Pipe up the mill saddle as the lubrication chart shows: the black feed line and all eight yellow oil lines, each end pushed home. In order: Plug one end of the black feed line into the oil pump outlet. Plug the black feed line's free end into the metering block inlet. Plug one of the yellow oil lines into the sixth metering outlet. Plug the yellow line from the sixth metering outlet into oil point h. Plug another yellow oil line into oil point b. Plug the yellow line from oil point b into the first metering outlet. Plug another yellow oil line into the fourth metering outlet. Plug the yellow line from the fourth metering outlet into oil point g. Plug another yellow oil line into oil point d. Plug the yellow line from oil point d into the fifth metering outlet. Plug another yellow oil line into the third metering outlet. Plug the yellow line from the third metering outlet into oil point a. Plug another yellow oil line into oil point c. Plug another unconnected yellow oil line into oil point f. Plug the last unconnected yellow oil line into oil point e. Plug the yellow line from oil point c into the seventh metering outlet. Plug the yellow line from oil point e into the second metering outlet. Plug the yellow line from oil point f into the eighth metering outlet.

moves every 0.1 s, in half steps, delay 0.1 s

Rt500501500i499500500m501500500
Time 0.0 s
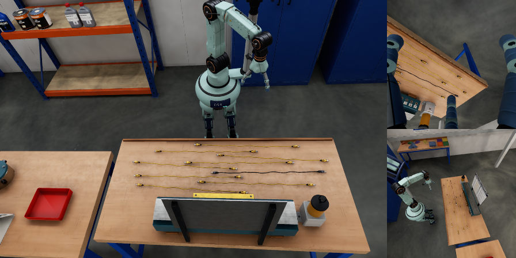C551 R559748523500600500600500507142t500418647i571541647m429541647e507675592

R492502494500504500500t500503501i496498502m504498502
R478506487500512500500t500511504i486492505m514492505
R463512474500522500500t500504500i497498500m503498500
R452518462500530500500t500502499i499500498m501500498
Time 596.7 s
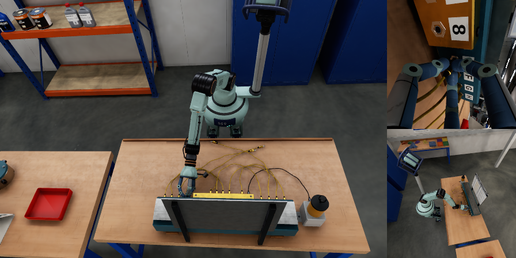C551 R456815390484543411437426476007t500487646i507504644m489508646e488713485

hold
R499502496
R498502494
R497502492
R499504492
hold
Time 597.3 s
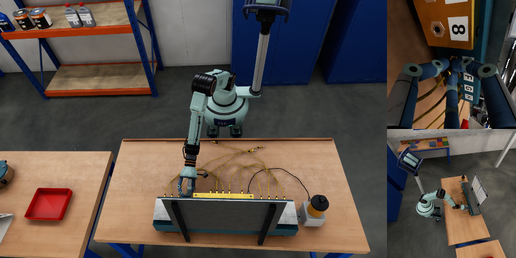C551 R455815390484543411437426476007t500487646i507504644m489507646e488713485

hold
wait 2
Rt500505497i497498498m505496497
R497504497497500499500t500499500i499500500m501500500
R498508507487498500500t500498500i502501500m498501500
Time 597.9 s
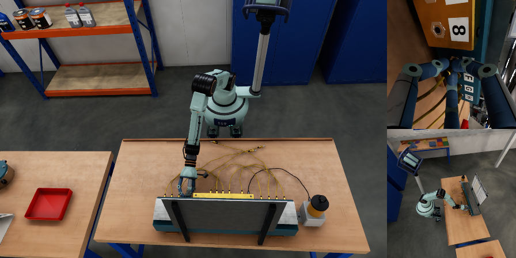C551 R456815390484543411437426476007t500487646i507504644m489507646e488713485

R501510519477494502500t500498500i503502500m498501500
R500510528469492503500
R500510530467490502500t500499500
R499508520478494499500m498499500
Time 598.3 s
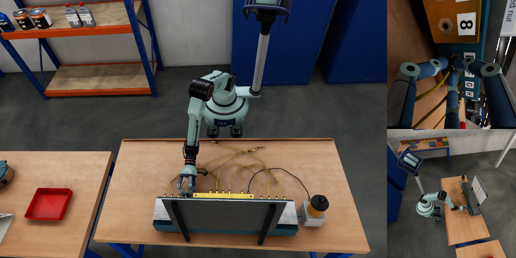C551 R456816394487526404439422487012t500485646i511506644m488509646e484718483

Rt500499500i501501501
Rt500499500i502502502m497499501
R501500502498500501500t500499500i503502502m496499501
hold
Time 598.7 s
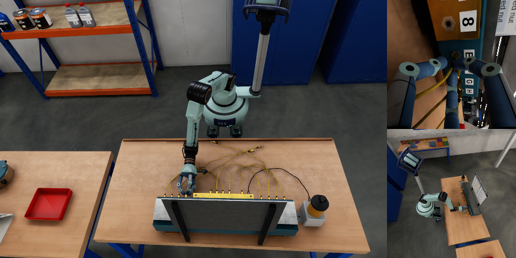C551 R456816395489520403439422491014t500484646i512507645m487508646e481722481

Ri502501501m496500501
Ri502501501
Rt500505500i497499501m502498501
R498500501m503498500
R499500503t500505500i496498500m504498500
Rt500505500i495497500m505498500
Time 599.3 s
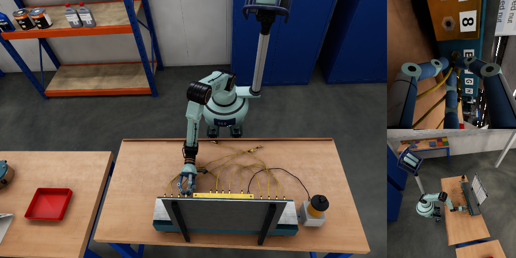C551 R456816395489519402439421491012t500487647i512507647m487507647e481723481

Rt500505500m504498500
Rt500505500i495497500m504497500
Rt500505500i495497500m505497500
Rt500505500i499499500
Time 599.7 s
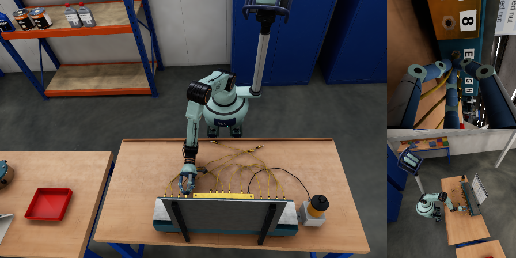C551 R456816396489519402439421491002t500492647i508505647m491505647e481723481

Rt500501499i499499499m506496499
Rt500506497i493495496m506496496
Rt500509495i488493494m511493493
Rt500512494i487493493m512493492
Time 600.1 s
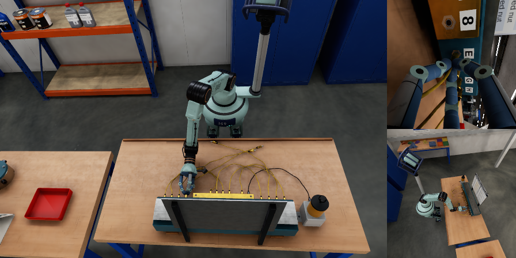C551 R456816396489519402439421491001t500492648i507504648m492505648e481723481

Ri487493492m513492492
hold
hold
hold
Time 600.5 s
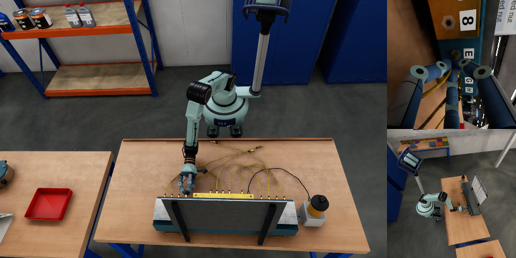C551 R456816396489519402439421491000t500492648i506504647m494505647e481723481

R498498494
R498496490
R498496488
R499498485
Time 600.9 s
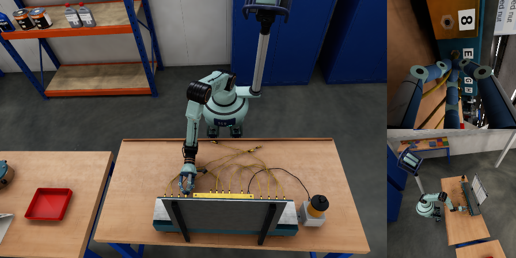C551 R456816395489519402439421491000t500493648i506504647m495505647e481722481

R498500484
R498500482
R497500480
R499500479
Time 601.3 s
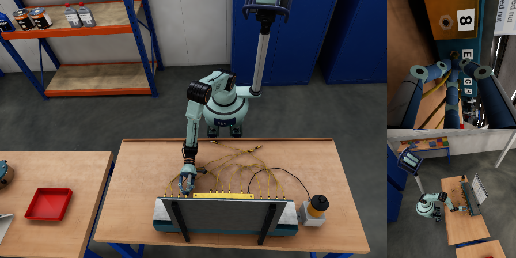C551 R455816394489519402439421491000t500493647i506504647m495505647e481723481

R498500482
hold
hold
hold
R499500479
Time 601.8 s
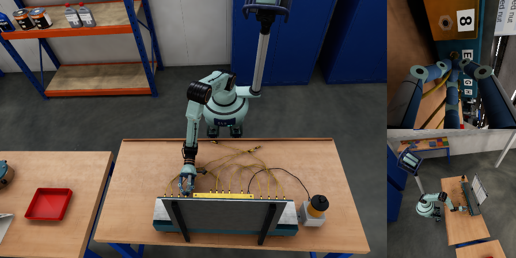C551 R455816394489519402439421491000t500493647i506504647m495504647e481723481

R497500475
R497500475
R497500474
hold
Ri488493494
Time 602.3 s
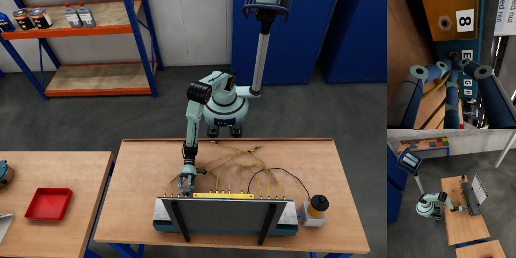C551 R455815394489519402439421491000t500493647i506503646m495504646e481723481

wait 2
R498502482
R496502489
R497500492
R497500497
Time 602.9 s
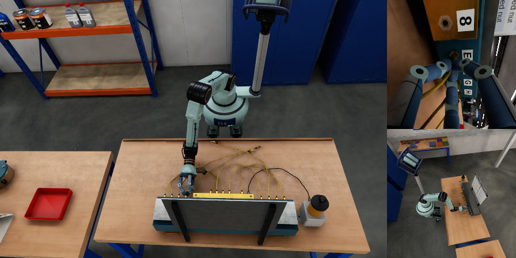C551 R455816394489519402439421491000t500493647i506504647m495504646e481723481

R497500499
R500500500
R500500500
R500500500
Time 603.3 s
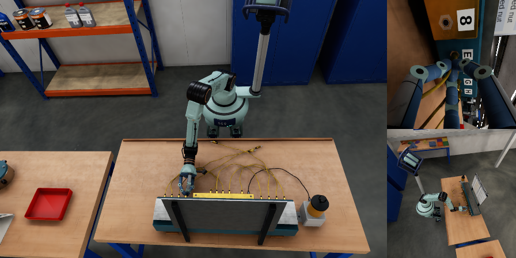C551 R455816394489519402439421491000t500493648i506504647m495504647e481723481

Rt500509496i490494495m507495496
Rt500507497i493496497m505497497
hold
Rt500503498i496498498m502498498
Rt500496498i503502499m496502499
Rt500492498i508505499m492504499
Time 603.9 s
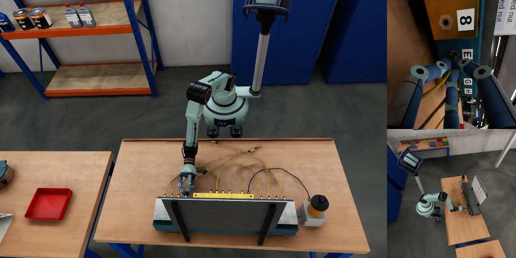C551 R455816394489519402439421491000t500492648i507503647m494504647e481723481

Rt500491499i509506500m491505500
Rm492504501
Rt500498500i503502500m494503501
Rm495502501
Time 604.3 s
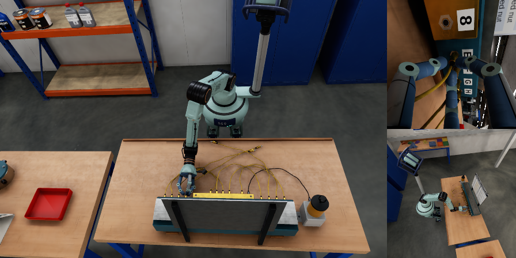C551 R455816394489519402439421491017t500483647i514508647m487508646e481723481

R499498503m496502501
R505488513
R509476524
R512460526
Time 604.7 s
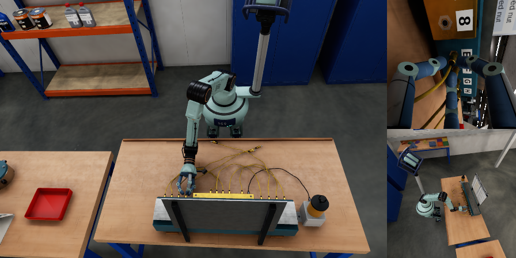C551 R456815395489519402439421491020t500483646i515509646m484510646e481721482

R512446521m501499500
R510434522m503498500
R507434525
R506458521501506496500
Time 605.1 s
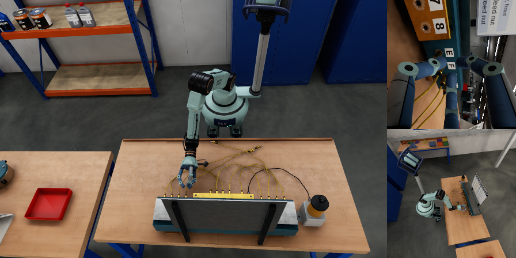C551 R458803401489519402439421491020t500483646i515509646m483510647e484711488

R509484518500514494500
R514498520500524489500
R519500527502532487500
R520500531501534485500
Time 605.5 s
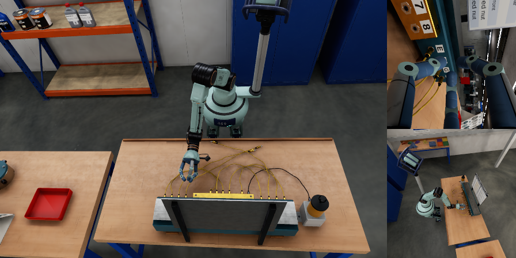C551 R460798406480520404434425498019t500483646i515509646m485509647e490704492

R518500532499534485500
R518500532501534485500
R521502533501534485500
R521502533501534485500
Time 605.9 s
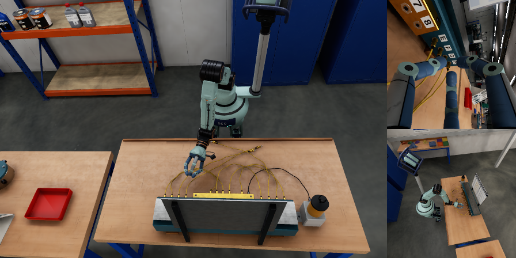C551 R463798413459524412428433515019t500483646i515509646m485508647e499700493

R521502533501534485500t500499500m499501500
R519500534501534485500
R518498532502534487500
R517498530502534487500
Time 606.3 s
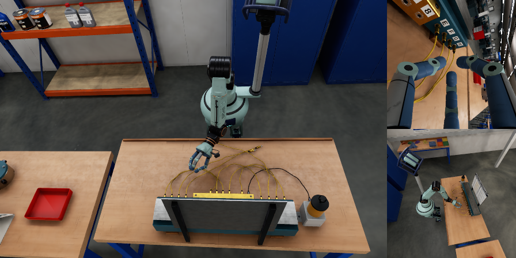C551 R467798421442530424426441533019t500482646i515509646m485509647e508697495

R518498532501536485500
R518498532501536485500
R519500534501534485500
R519500534501534485500
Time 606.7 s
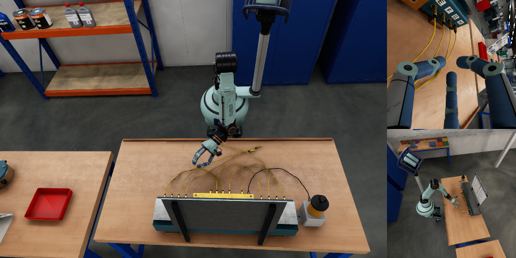C551 R471798429428538441431449551020t500482646i515509646m484509647e515694498

R521500535501534485500i501501500
R525506538502534487500
R526512542500534487500
R530518547500536489500
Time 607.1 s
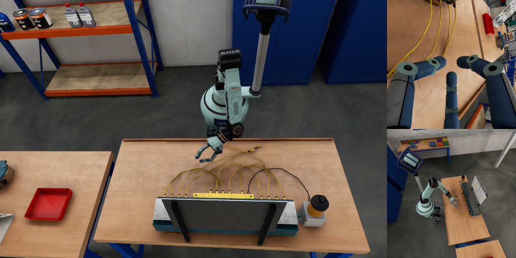C551 R475799437421546461441456567021t500482646i516509646m484509647e520692501

R531520548500536489500
R532522546500536489500
R534522547500538489500
R532522546501536491500
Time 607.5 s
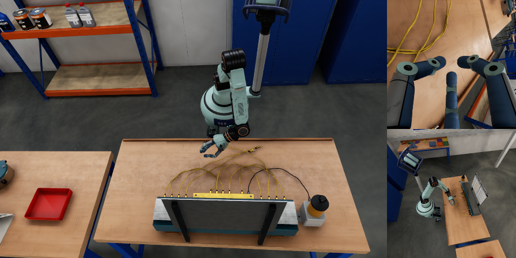C551 R482803448417553482457461581021t500482646i516510646m484509647e524693500

R532520546501536491500
R528520547500536489500
R528520547500536489500
R528520547500536489500
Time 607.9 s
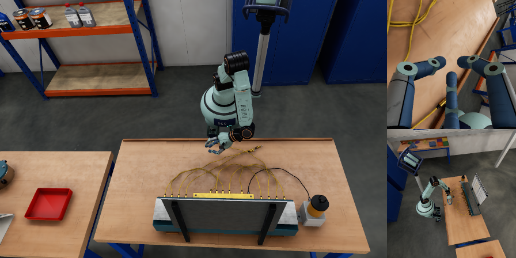C551 R489808460420559504478463590021t500482646i516510646m484509647e527695498

R532520548500536489500
R532522548500536489500
R529524549501536491500
R521528539502530493500
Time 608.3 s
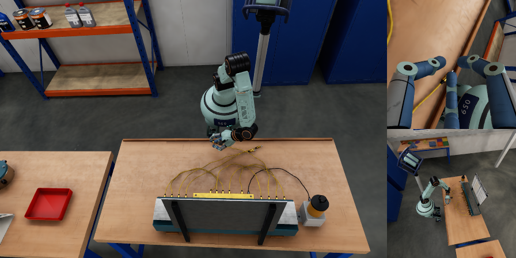C551 R496813471428565524499464593021t500482646i516510646m484509647e528696497

R513530529500520494500
R502528516501510496500
R496526508
R496516501
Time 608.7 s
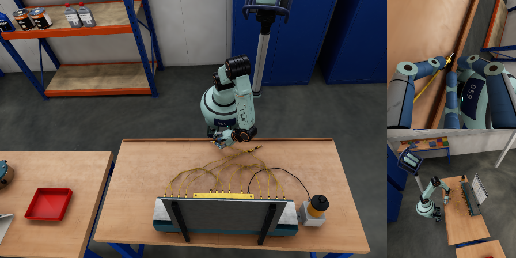C551 R500819478436568535512464592021t500482646i516510646m484509647e528699493

hold
R500500500
hold
R502502499
R507510502499500498500
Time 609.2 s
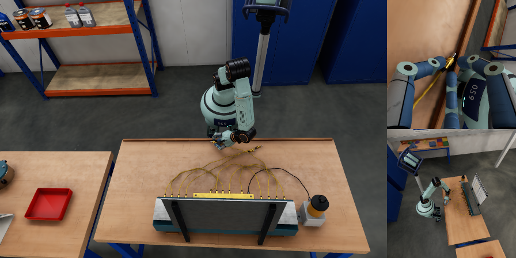C551 R499821478436568536512463592021t500482646i516510646m484509647e528700492

R512518504499500496500
R510520505
R503518503
R499516503m495500501
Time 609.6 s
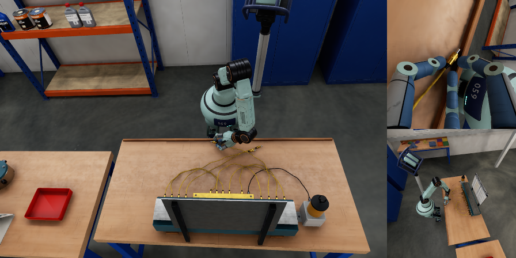C551 R501824479437569535512463592019t500482646i516510646m489510646e529701491

R494514502m491500502
R491510499m488501504
R490504497499502503500m488503504
R488502491499504503500m491504503
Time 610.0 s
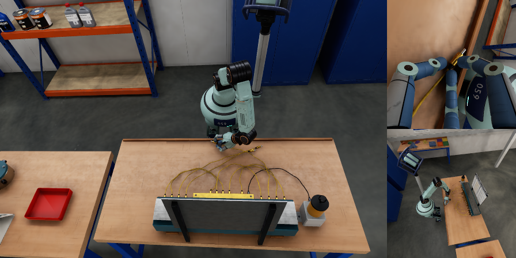C551 R501826478438570536512463592017t500484645i516510646m487506645e529703489

R486500484501506502500t500497502m492503503
R485502482501506502500t500496502
R486502484501506502500
R489502487
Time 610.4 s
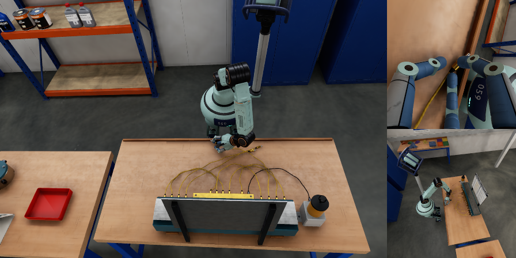C551 R499826476438569538516463592022t500483646i516510646m482512647e527704488

R492502490501502502500t500497501m496497501
Rt500497501
Rt500497501m497496500
R497502499498500501500m498495500
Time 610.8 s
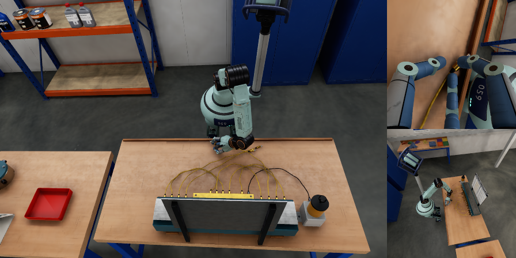C551 R497825474439568540519463591023t500482647i516510646m482512648e526705487

Rm498495500
Rm498495500
Rt500497501m498496500
Rm498496500
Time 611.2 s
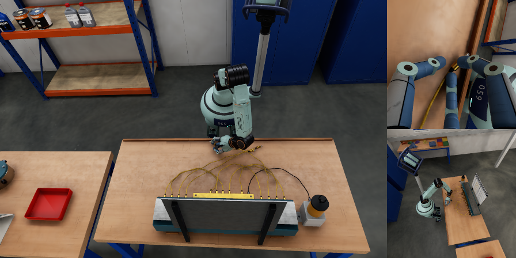C551 R497825474438568540519463591022t500482647i516510646m483510647e526705487

hold
Rm498497501
Rm499498501
hold
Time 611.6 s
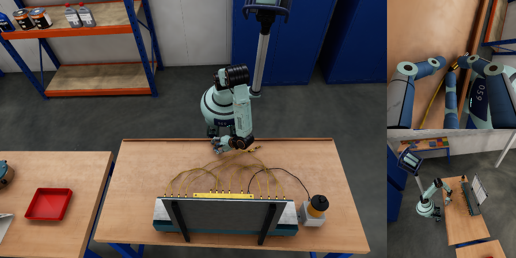C551 R497825474438568540519463591021t500482647i516510646m483508647e526705487

hold
Rm498499500
Rm498500500
R500500500500502500500
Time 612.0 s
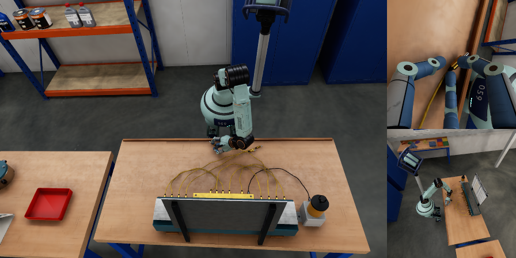C551 R497825474438568540519463591020t500482647i516510646m484508647e526705487

R501494502500504500500
R496490508501508502500m498500500
R490488514501512504500t500501500m498501500
R485492518503512503500t500502499m499501500
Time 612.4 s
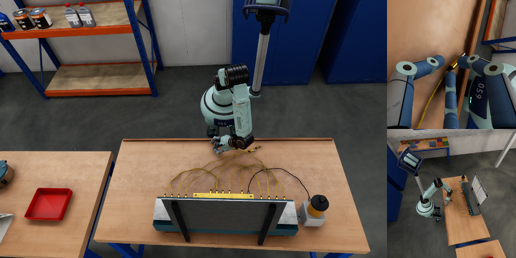C551 R497824475439568542522463590023t500479647i516510646m483508647e526705487

R486496520503510503500t500502499m501501500
R490498514501508502500m502501500
R496500506
hold
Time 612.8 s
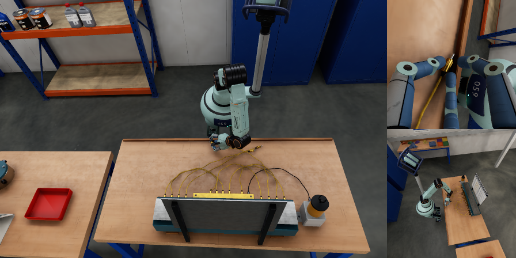C551 R494823478442566547529463588022t500481647i516510646m483509647e524704487

hold
R500502506496500495500
R502504512492502490500
R501508508493502492500
